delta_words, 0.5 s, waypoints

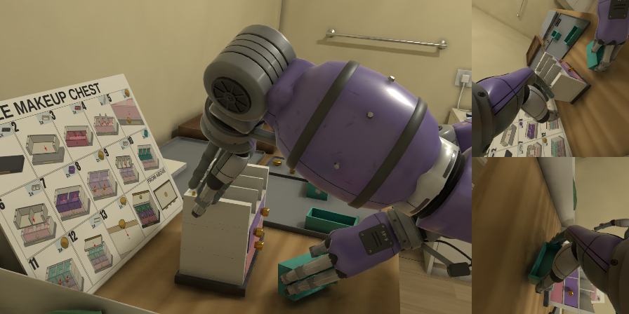R 155 384 622, -48 68 55, -77 -3 -64, 94, tips 15 -6 124, 24 103 125, 7 102 126, -10 43 56. L -17 248 558, -39 92 10, -25 0 -97, 30, tips 15 -24 125, 21 -69 125, 4 -69 125, -13 -70 122. Base. Camera 426, 3 32 95, 100 -9 0

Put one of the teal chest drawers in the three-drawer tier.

R up 9 away 1 tipnear 13 cw 4 tipright 6 close 15t500521502i500486503m500489500r500500500 L right 0 open 1t500500500i500500500m500500500r500500500 B500500500
